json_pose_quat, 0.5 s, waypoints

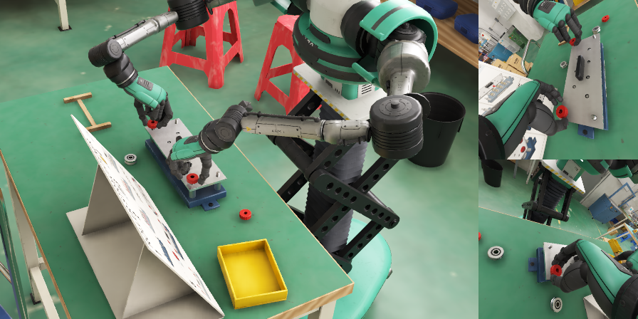R 498 -118 84, 0 0 -100, -85 52 0, 17, tips 13 29 124, 24 59 125, 6 63 125, -10 42 56, -22 42 51. L 502 117 83, 0 0 -100, -57 82 0, 36, tips 15 -21 125, 23 -73 126, 6 -72 125, -10 -40 66, -22 -39 59. Base. Camera 997 1161 1053, -40 -67 -62, -88 48 5
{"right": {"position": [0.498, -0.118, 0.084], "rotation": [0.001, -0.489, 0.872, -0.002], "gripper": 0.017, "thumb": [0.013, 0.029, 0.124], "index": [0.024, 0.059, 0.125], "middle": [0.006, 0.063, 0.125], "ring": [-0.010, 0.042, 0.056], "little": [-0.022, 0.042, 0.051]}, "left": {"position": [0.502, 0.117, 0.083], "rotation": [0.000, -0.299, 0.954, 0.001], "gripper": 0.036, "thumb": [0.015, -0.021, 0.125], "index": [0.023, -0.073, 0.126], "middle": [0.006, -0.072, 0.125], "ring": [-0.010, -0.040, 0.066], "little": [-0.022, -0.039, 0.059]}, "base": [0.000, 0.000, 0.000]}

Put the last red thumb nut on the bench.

{"right": {"position": [0.499, -0.126, 0.109], "rotation": [0.000, -0.592, 0.806, 0.001], "gripper": 0.003, "thumb": [0.015, 0.050, 0.117], "index": [0.022, 0.050, 0.122], "middle": [0.006, 0.055, 0.122], "ring": [-0.010, 0.043, 0.056]}, "left": {"position": [0.501, 0.117, 0.083], "rotation": [0.000, -0.300, 0.954, 0.000], "middle": [0.007, -0.072, 0.125], "little": [-0.021, -0.039, 0.059]}}
